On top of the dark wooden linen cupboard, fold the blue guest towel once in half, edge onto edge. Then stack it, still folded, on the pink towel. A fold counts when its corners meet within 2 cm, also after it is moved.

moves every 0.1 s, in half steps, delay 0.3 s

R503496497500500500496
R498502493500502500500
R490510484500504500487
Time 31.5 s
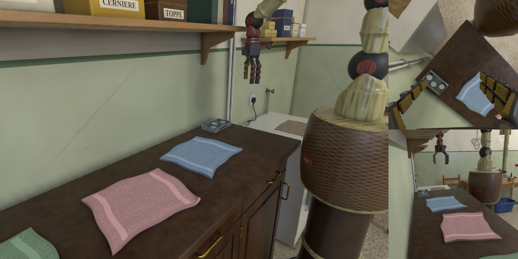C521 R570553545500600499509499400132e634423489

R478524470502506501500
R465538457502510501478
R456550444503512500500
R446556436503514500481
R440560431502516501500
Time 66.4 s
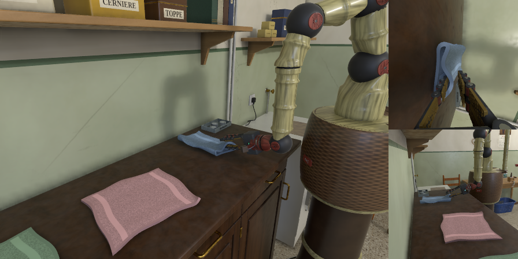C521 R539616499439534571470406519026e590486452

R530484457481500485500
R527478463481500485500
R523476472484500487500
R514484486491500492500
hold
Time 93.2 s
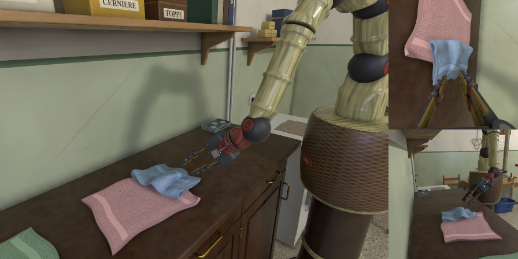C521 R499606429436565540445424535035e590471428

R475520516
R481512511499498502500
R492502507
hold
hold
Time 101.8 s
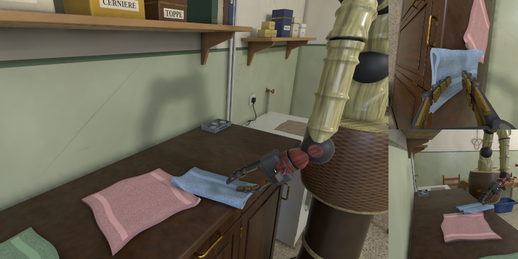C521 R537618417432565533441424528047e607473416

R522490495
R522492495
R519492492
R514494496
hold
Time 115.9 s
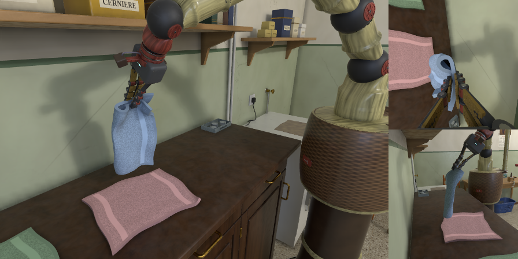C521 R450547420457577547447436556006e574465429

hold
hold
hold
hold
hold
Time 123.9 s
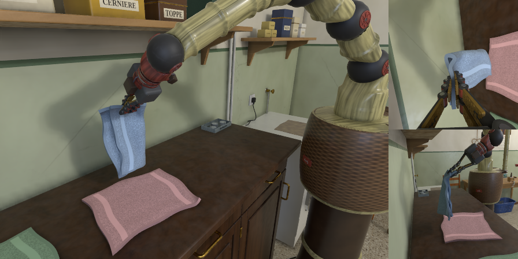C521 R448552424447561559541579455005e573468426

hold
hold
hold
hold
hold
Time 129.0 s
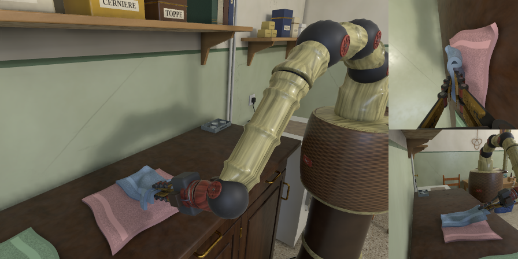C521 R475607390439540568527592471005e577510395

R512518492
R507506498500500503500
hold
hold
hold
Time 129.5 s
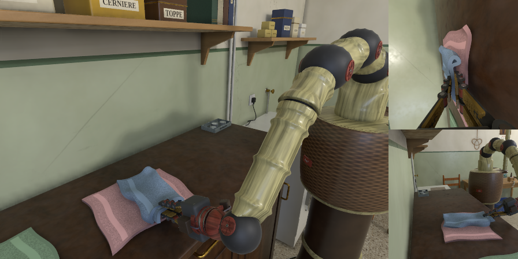C521 R479617386437535569524594474005e579519391

hold
hold
R502496501
hold
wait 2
R503494503
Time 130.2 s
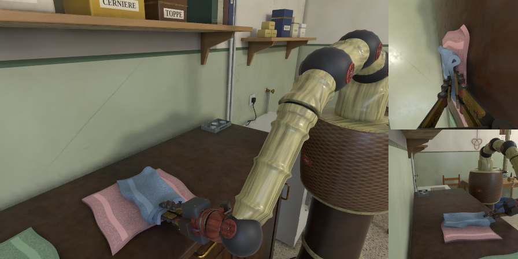C521 R479617385437535569523594474005e579519391

R506496505
R511498509502500501500
R514500514
R516500515503500503500
R511494512502502501511
R505488509502502501500
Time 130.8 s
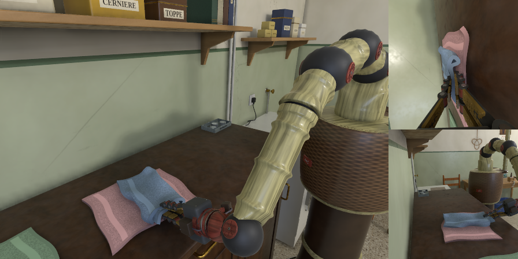C521 R481617387436534569523594475005e579519391

R499480507500500500523
R498482509
R495484503502498501500
R487492497502496501500
R479496491503494503500
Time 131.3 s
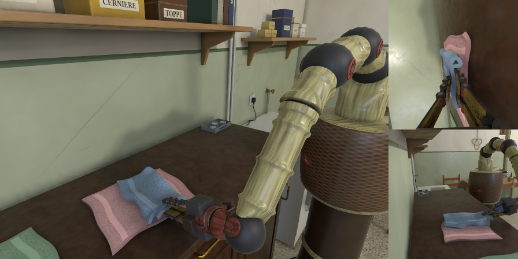C521 R481615388436533570523594475017e579516392

R473496486502494504500
R473498486500492503500
R474498487502492501500
R476496488502492501500
R479496488502492501500
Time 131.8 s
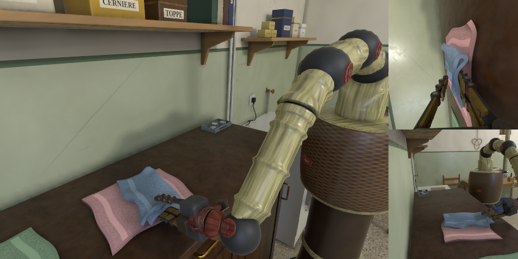C521 R475615385433531567522595478029e578520392

R483494489
hold
hold
R503494503499498502500
hold
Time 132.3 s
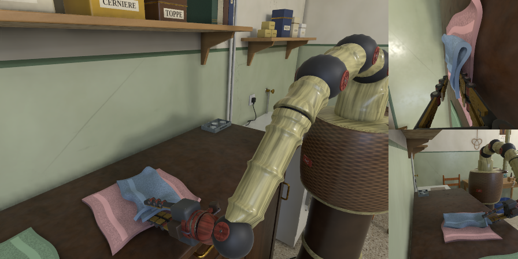C521 R470615382430530564522595480029e577524392

hold
hold
R512496494
R521492484
R529492474
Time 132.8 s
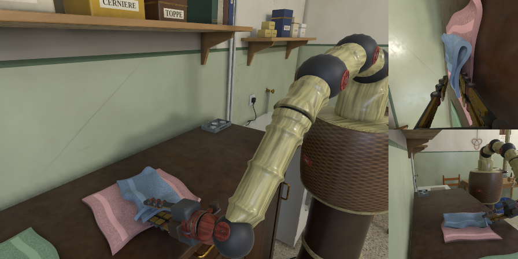C521 R470615382429530564522595480029e578523392

R531492474
R533498472498500499500
R531500471
R530502473497500497500
R530502473498500496500
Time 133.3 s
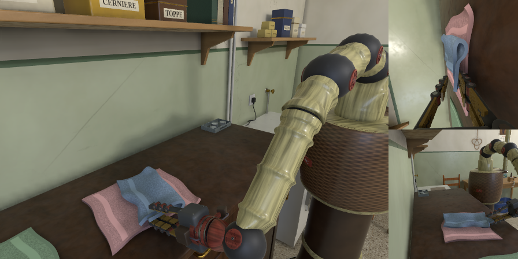C521 R477615375429530563523595479029e581522388

R529498474497500495500
R525496479495500496500
R516494487
hold
R502496504
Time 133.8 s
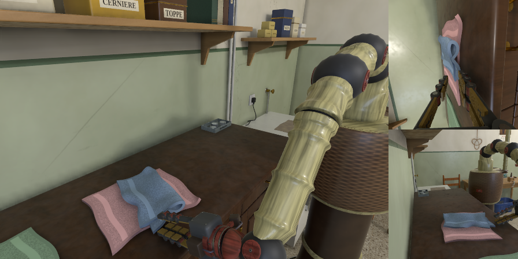C521 R483616368430534563525594477029e585522385

hold
hold
hold
R503490503488506506500
R502486504474512510500
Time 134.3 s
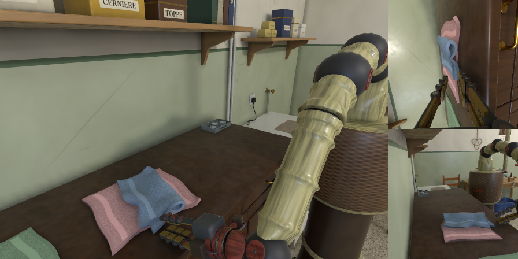C521 R483616368430534563526594477029e585522384

R499480504465516515500
R499480504459520519500
R499480504452524521500
R498476506448528523503
R497474507444532524500
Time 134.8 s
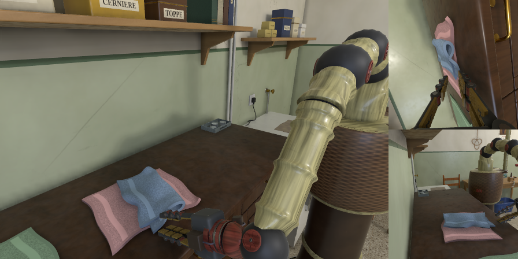C521 R483613368433542561510587451029e585516386

R495476509440536526500
R491474511436540528500
R488474511436546528504
R486476514435550527500
R482478516433554528500
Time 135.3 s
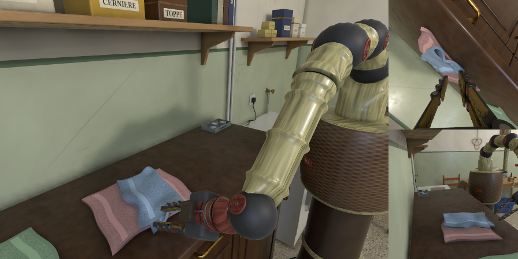C521 R481609369439556556478555420032e583504391

R478480518432558527500
R478484521433560526500
R476488520434564524500
R478490518436566523503
R478496518437568521500
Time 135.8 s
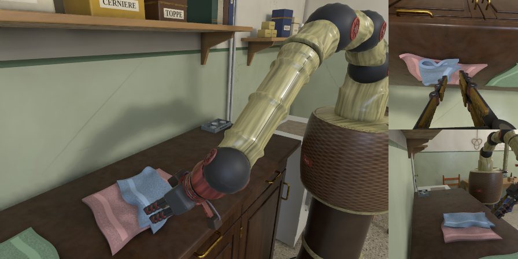C521 R476605372448573545432497427033e579495399

R479500516438568519500
R482506516442570518500
R484510513445570514500
R488512508447568511500
R488514508451564509500
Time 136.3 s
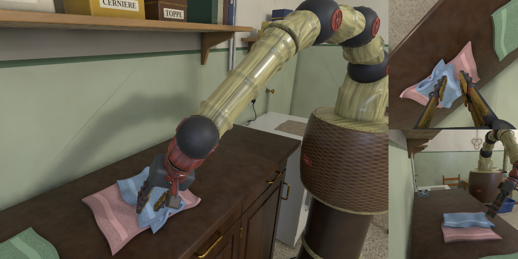C521 R470605376457585531410458491036e574492408

R489514507455562508500
R492516509459558506500
R495518506463554504500
R495514506468548502503
R496512505472542500500
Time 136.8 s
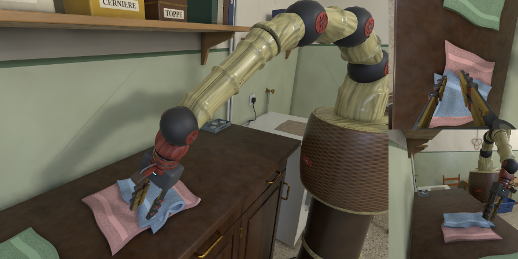C521 R466610377464592517427461557036e570493414

R499508504476534501500
R500504503486520502500
R502498504
hold
Re496536499
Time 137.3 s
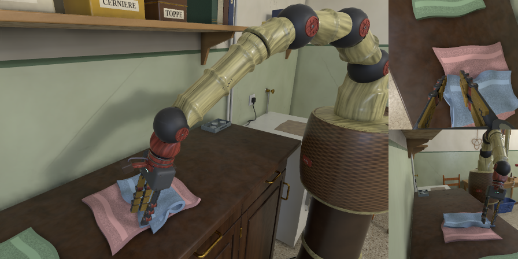C521 R465614378467594508452476584037e568494417

hold
hold
hold
hold
R503496503
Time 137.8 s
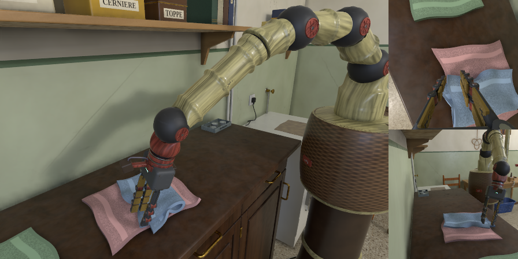C521 R465614378467594508452476584039e568495417

hold
R503500503
R506508505
R508514506
R508516506
R503512505502500501495
R502504507503500503500
R501498506505500504490
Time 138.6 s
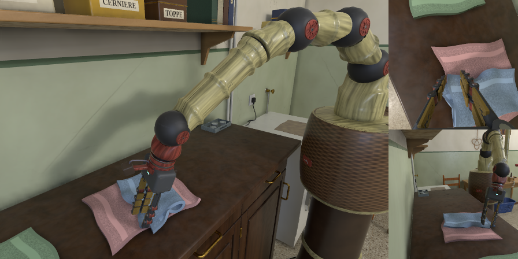C521 R465617378467594508452476584039e568497417

R502496507506500505500
R502496507507500503490
R501494506507500503492
R501494506507500503491
R502496507508500506500
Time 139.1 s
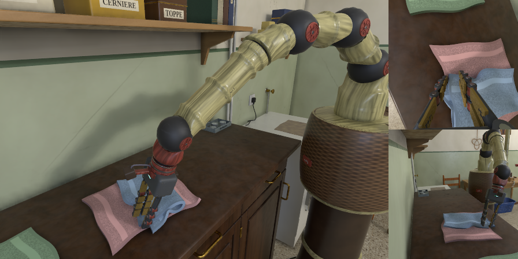C521 R465618379465593512452471583028e569498416

R503496505506500505500
hold
hold
R502496504
hold
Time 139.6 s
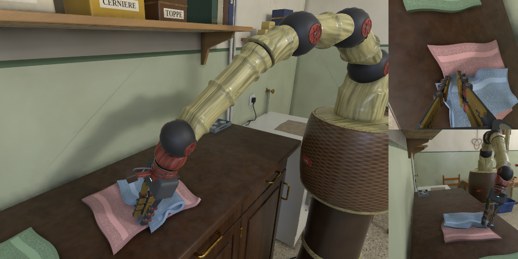C521 R465618380462591517453465581019e570499415

Re495532496
hold
R503496503
hold
R502496504497500500505
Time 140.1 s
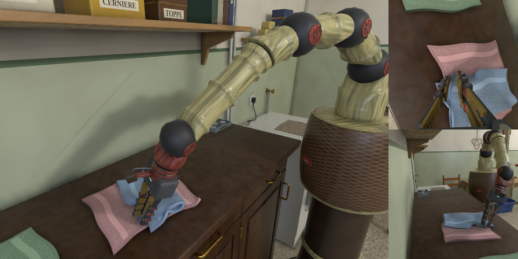C521 R465618380462591517453465581019e570499415

R503494505490498502500
R504494508485496503506
R504496508483496505500
R504500508485498503500
R503502505487498503500
R502500504492498501500
